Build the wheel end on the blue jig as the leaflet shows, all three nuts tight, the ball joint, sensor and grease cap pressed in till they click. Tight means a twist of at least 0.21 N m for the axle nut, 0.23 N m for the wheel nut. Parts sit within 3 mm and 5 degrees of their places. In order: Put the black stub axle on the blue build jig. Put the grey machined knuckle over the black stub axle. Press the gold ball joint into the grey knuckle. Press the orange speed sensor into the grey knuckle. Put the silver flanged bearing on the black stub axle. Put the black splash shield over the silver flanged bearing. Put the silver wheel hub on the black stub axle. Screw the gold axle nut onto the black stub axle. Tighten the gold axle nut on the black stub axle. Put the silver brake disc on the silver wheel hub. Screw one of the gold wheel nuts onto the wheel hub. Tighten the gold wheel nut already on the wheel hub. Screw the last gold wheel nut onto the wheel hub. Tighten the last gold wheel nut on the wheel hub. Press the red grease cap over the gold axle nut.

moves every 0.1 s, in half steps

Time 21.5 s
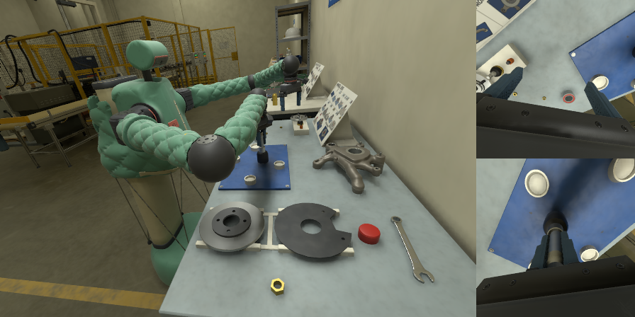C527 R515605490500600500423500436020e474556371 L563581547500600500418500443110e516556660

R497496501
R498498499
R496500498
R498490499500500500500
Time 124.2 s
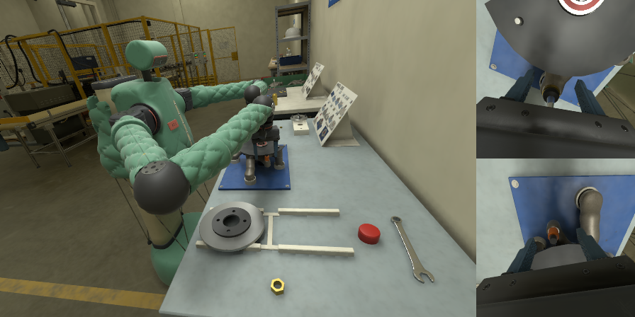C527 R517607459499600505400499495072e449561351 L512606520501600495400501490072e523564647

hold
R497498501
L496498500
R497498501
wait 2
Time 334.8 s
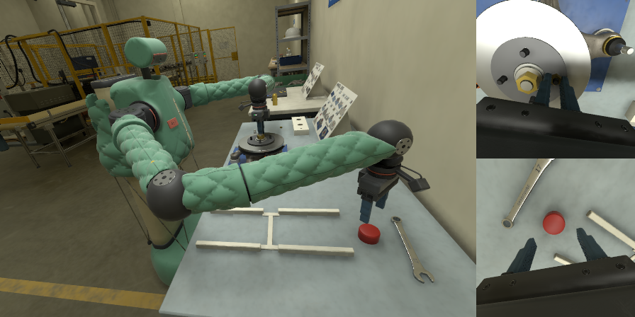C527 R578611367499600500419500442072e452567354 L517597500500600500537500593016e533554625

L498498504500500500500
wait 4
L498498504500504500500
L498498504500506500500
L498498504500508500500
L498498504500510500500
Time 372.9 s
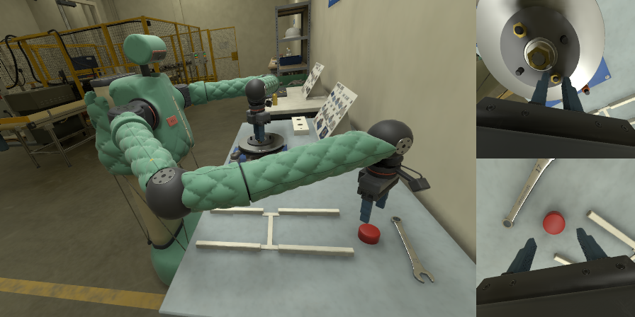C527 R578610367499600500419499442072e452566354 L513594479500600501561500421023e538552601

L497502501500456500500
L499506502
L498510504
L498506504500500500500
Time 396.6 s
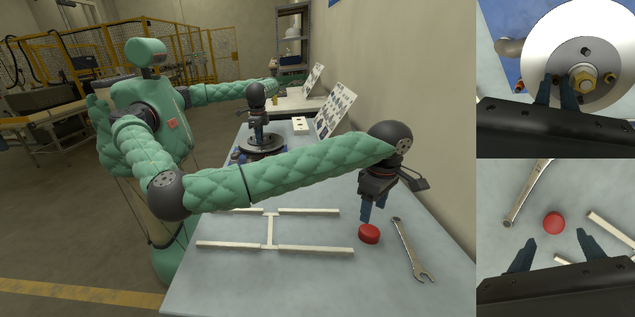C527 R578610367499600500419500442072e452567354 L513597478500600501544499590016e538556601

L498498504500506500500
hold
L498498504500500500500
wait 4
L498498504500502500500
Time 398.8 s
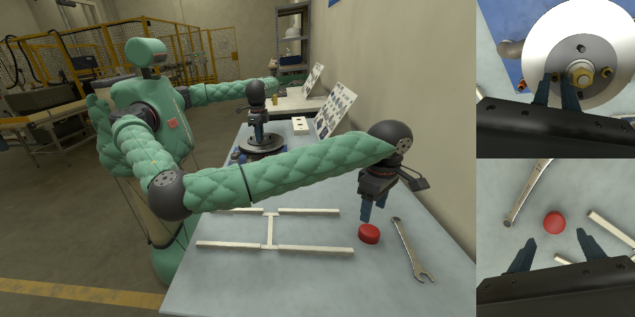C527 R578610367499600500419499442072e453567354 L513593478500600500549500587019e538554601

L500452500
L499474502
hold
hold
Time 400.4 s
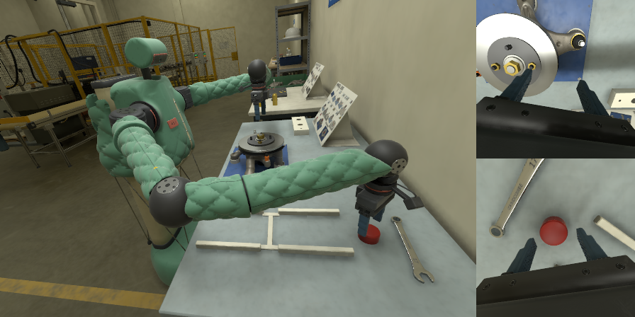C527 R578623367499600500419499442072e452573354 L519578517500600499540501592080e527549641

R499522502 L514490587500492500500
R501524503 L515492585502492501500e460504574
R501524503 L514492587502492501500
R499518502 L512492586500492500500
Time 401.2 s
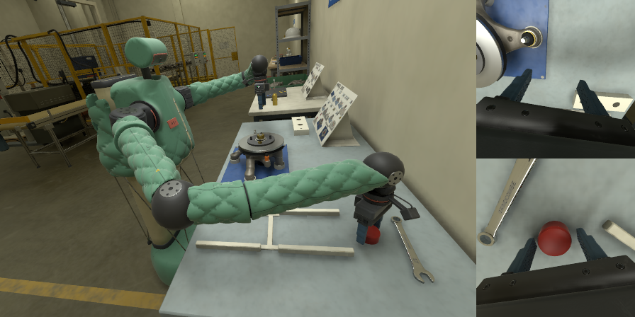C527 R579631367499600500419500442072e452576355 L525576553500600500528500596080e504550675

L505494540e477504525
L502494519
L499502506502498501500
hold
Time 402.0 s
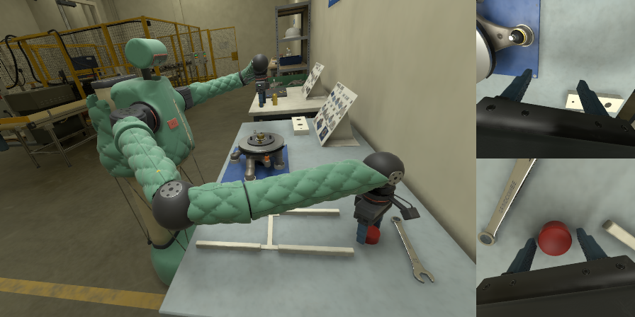C527 R579631367499600500419499442072e452576355 L526575559500600500526500596080e500550679

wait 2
R497496501500500500460
R497494501500500500460
R499494502500500500460
R499496502500500500460
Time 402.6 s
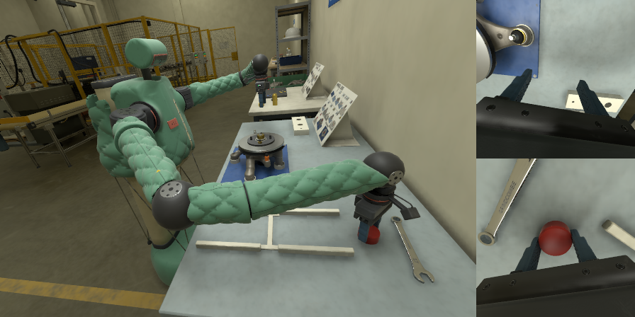C527 R579630367499600500419499442052e452576355 L526575559500600500526500596080e501550679

R497496501500500500490
R497496501500500500490
R497496501501500498490
hold
hold
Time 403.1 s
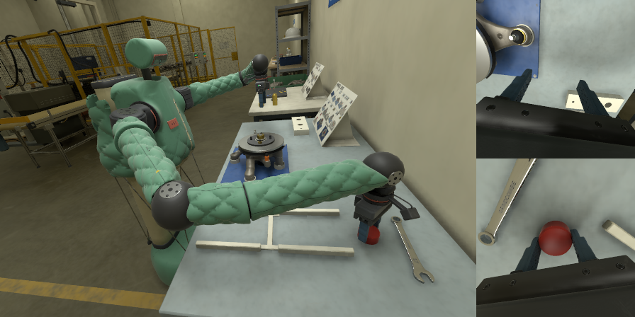C527 R579631367500600501419500442052e452577355 L526575559500600500526500596080e501550679

hold
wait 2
R499474502
R498450504497500501500
R497432507
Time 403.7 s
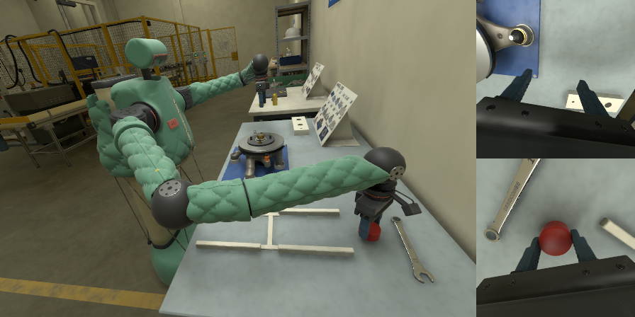C527 R579626367500600500419500442052e452575355 L526575559500600500526500596080e501550679

R492426516
R482432533
R472448553
R466458566
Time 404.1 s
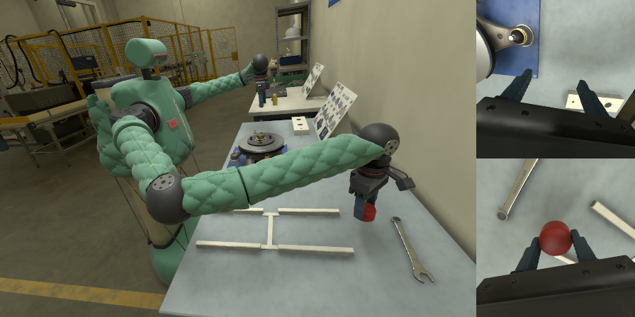C527 R575613374500600499419499442052e451570353 L526575559500600500526500596080e501550679

R464462571
R463464573
R460464574e502492501
R459464576
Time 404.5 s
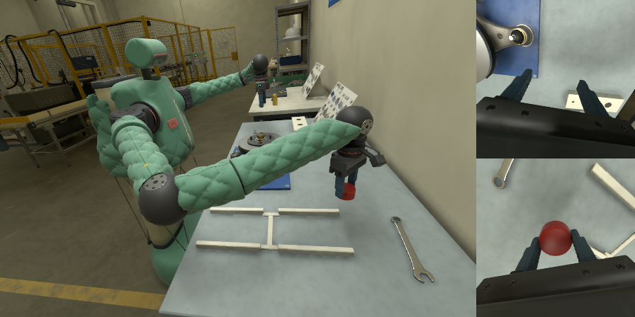C527 R567605389500600499419499442052e448568351 L526575559500600500526500596080e501550679

R460466574
R459468576
R460468574
R463468573
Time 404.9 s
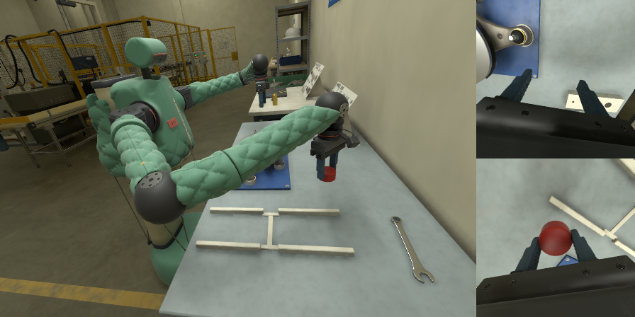C527 R559599405500600499419499442052e447567351 L526575559500600500526500596080e500549679

R465466574
R464464576
R462466575
R464468571e523474513
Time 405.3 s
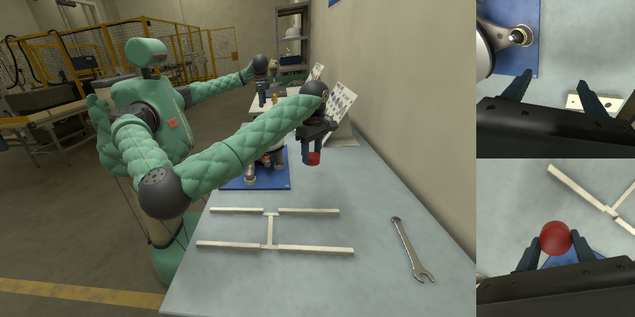C527 R551592421500600499419499442052e450565352 L526575559500600500526500596080e501549679

R464468569e522458510 Le507508495
R464464569
R464468569
R462470570e527480517
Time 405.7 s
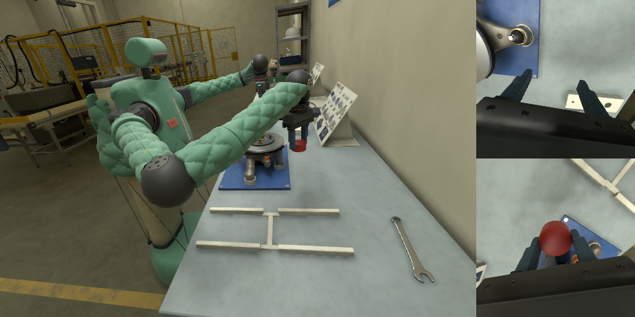C527 R544586436500600499419499442052e453558354 L526575559500600500526500596080e501550679

R457476575e524460516 Le505502494
R459480576
R460486578
R457494579e536496526
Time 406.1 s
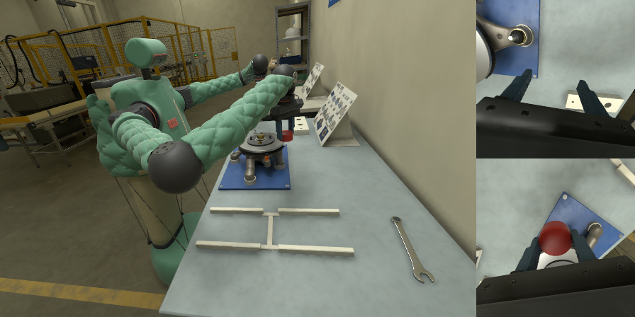C527 R535582453500600499419499442052e458552357 L526575559500600500526500596080e501550679

R457496577 Le507510495
R457496575
R457496577
R457492575
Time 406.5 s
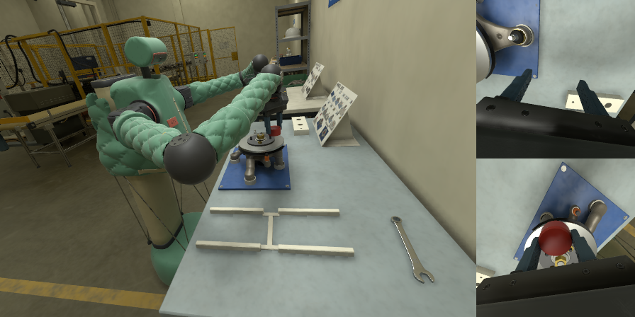C527 R527582470499600499419499442052e465551363 L526575559499600500526500596080e501550679

R455494576
R456496574e543496540
R459502571
R469524551
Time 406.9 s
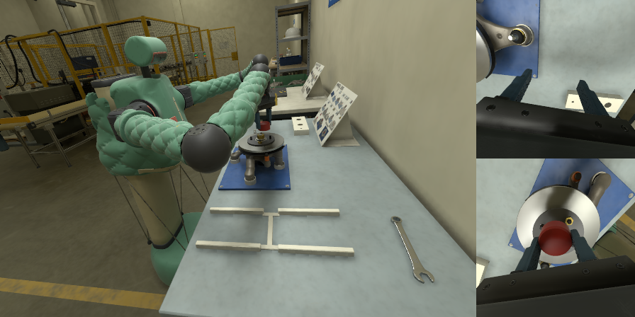C527 R518581486500600499419499442052e474549371 L526575559500600500526500596080e501550679

R481544531
R490544511
R496534503
R496518498
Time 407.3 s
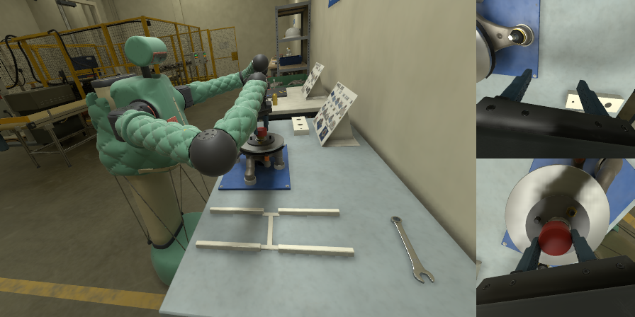C527 R515591490499600499419499442052e476554373 L526575559500600500526500596080e501550679

hold
hold
hold
hold
hold
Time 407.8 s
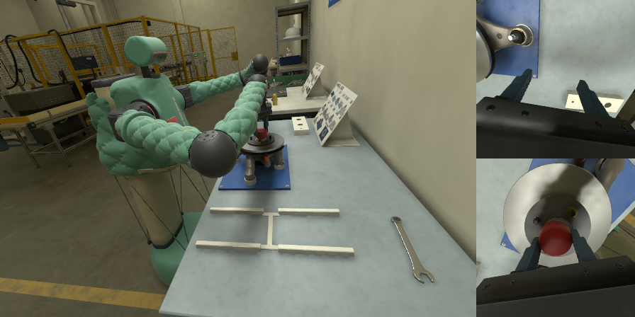C527 R515592490499600499419499442052e476555373 L526575559500600500526500596080e501550679

hold
hold
R499498497
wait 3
R496498498
R494498499
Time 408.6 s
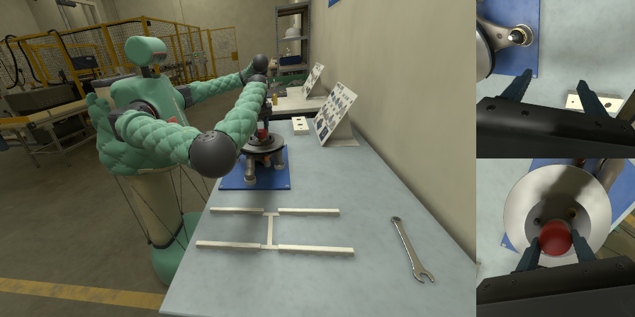C527 R515592490499600499419499442052e476555373 L526575559500600500526500596080e501550679

R492500498503502499500
R492502498
R493502497
hold
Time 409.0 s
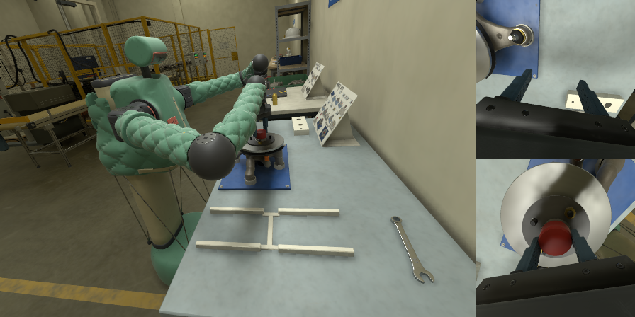C527 R514593490500600500418500443052e475556372 L526575559500600500526500596080e501550679

R496500498
R498502499
R498502499
hold
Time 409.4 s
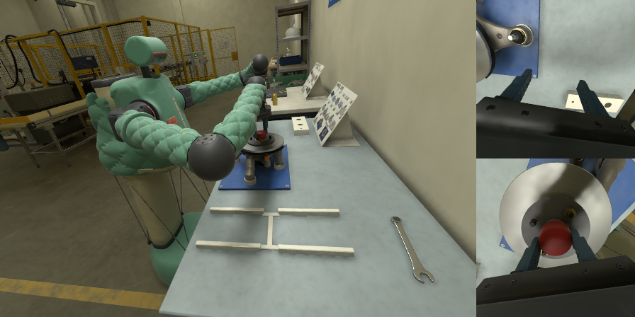C527 R515593490500600500418500442052e475556372 L526575559500600500526500596080e501550679

R497500501
R497500501
R496502498
hold
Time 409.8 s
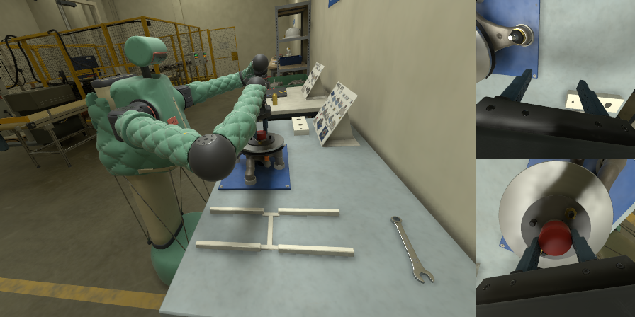C527 R514594490500600500418500442052e475557372 L526575559500600500526500596080e501550679

R499500497
R498500499
R496502498
R498504499
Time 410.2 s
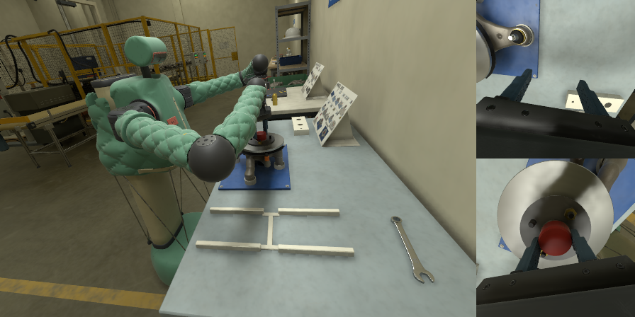C527 R514595490499600500418500442052e475557372 L526575559500600500526500596080e501550679

R498502499
R498498499
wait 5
R498500499
R498506499
R498512499
R498516499
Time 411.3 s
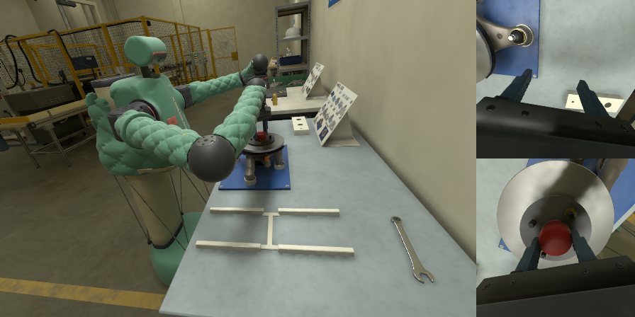C527 R514595490500600500418500442052e475557372 L526575559500600500526500596080e501550679

R499516497
R499518497
hold
R499520497
hold
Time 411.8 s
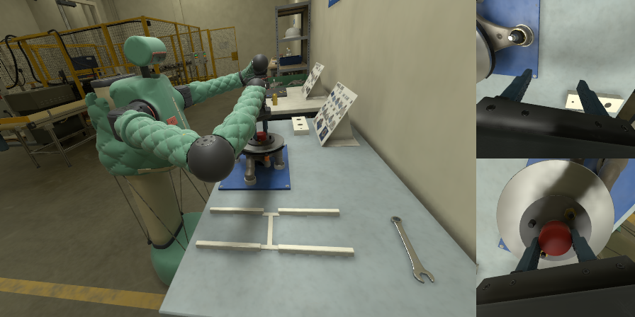C527 R514595490500600500418500442052e475558372 L526575559500600500526500596080e501550679

hold
hold
hold
hold
R499520497
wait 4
R498516499
R498512499
R499510497
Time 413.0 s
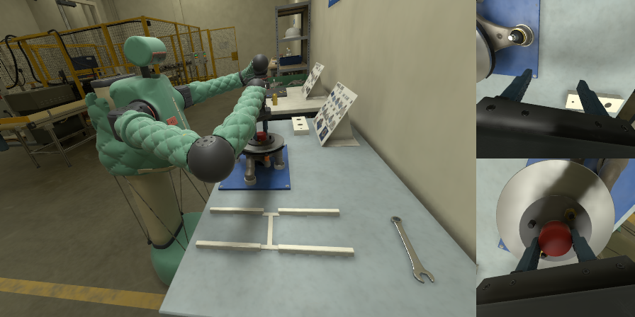C527 R514596490500600500418500443052e475558372 L526575559500600500526500596080e501550678

R499506497
R499504497
R498502499
R498500499
R498498499
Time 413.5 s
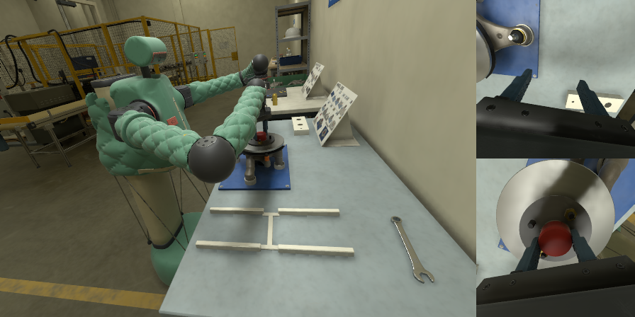C527 R514596490500600500418500442052e475558372 L526575559500600500526500596080e501550679

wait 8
R496496498
hold
hold
hold
hold
hold
hold
hold
R496496498500500500528
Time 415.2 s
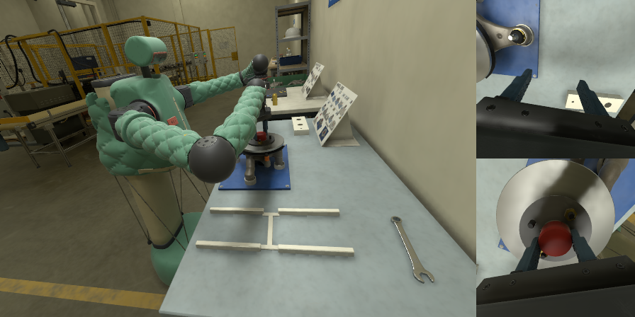C527 R514596490500600500418500442052e475558372 L526575559500600500526500596080e501550679

hold
hold
hold
R499486497
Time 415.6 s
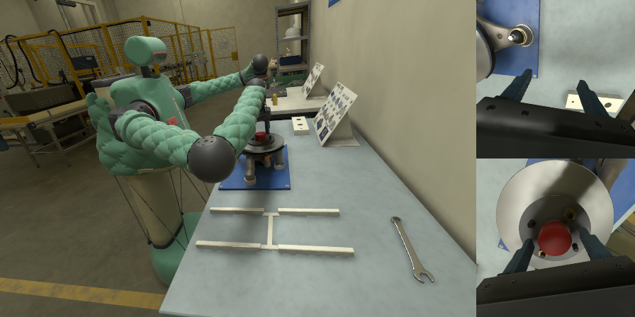C527 R514595490500600500418500442080e475557372 L526575559500600500526500596080e501550679

R501466498
R499444497
R495426496
R492426485
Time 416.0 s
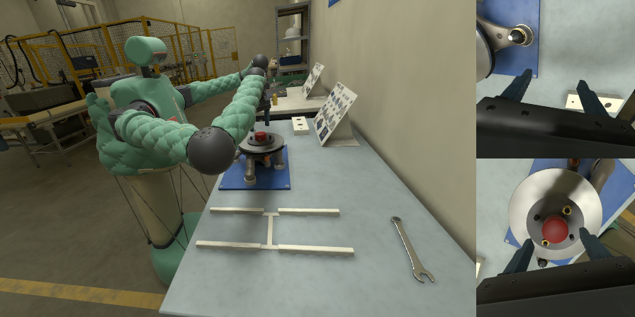C527 R514582489500600500418500442080e475552372 L526575559500600500526500596080e501550679

R484442468e478464481
R479462448e455452460
R472478429e437462447
R469488421500498500500
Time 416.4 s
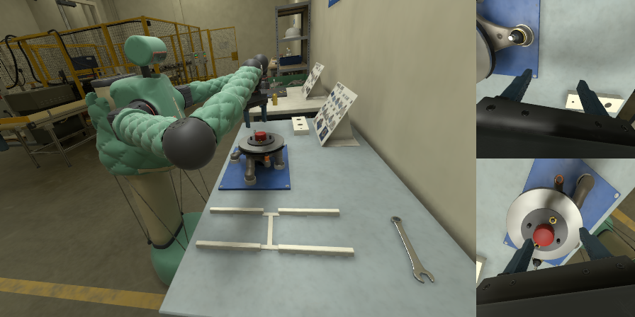C527 R510576477500600500418500442080e465543364 L526575559500600500526500596080e501550679

R470492415
R469494416
R471494417e426508451
R472494420
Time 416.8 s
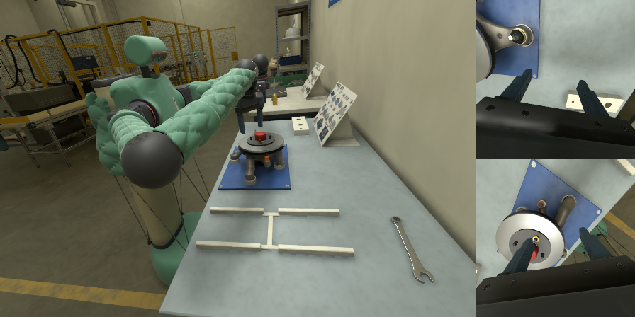C527 R504575459500600500419500442080e448544351 L526575559500600500526500596080e501550679

R471496417
R471496417
R471492417
R470494419497500501500e421506466
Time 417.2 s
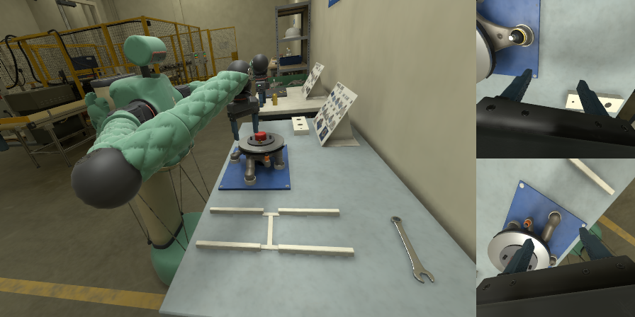C527 R498574441500600500419500442080e430546341 L526575559500600500526500596080e501550679

R469494421
R470494419
R472494420
R476494429
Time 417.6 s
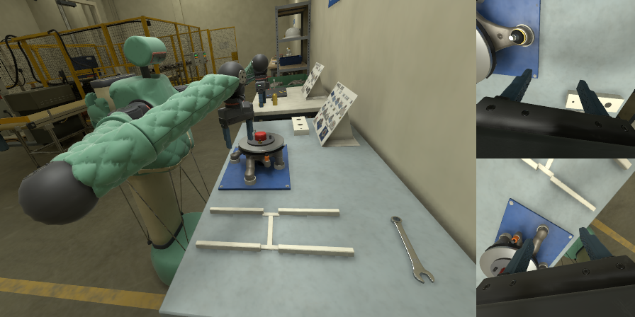C527 R492573424500600500419499442080e411548335 L526575559500600500526500596080e501550679

R482494449
R489496472
R495498491
hold
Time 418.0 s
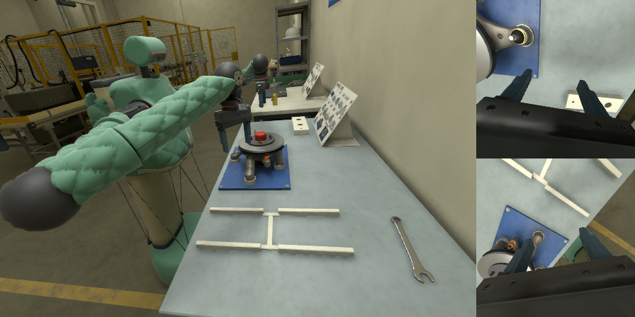C527 R490573418499600500419499442080e403549333 L526575559500600500526500596080e501550679

hold
hold
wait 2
R497496505
hold
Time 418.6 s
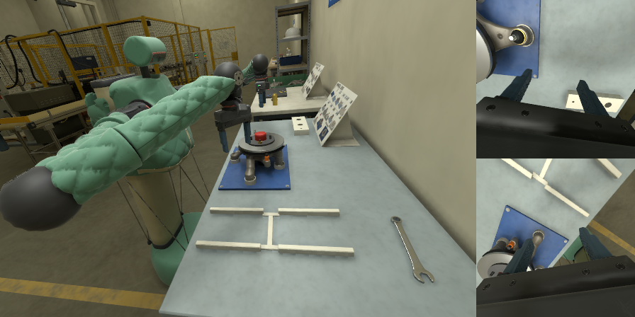C527 R490573418499600499419499442080e403549333 L526575559500600500526500596080e501550679

hold
hold
hold
hold
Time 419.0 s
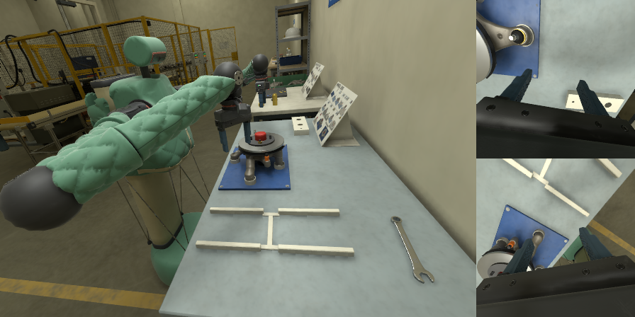C527 R490573419499600499419499442080e403549333 L526575559500600500526500596080e501550679

hold
hold
hold
hold
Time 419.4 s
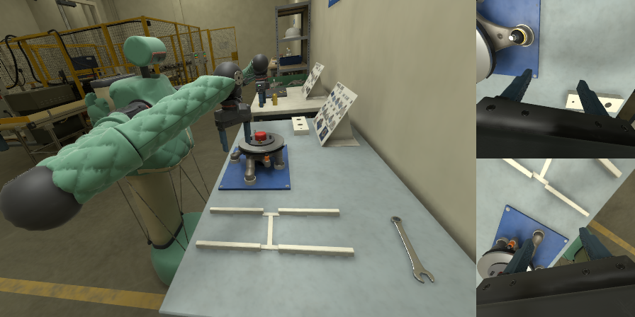C527 R490573419499600499419499442080e403549333 L526575559500600500526500596080e501550679

done
